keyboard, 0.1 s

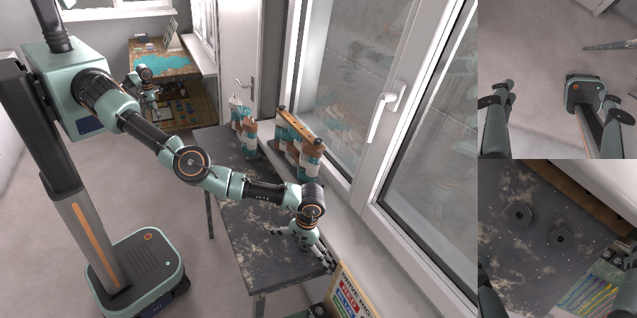R 184 772 501, 0 100 0, 80 0 -60, 126, tips 0 -102 126, 12 103 128, -12 101 129. L -477 775 1377, 0 100 0, 65 0 -76, 126, tips 0 75 145, 12 -74 147, -12 -74 147. Base. Camera 782, 0 62 78, 100 0 0

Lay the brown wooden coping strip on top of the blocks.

R> f3
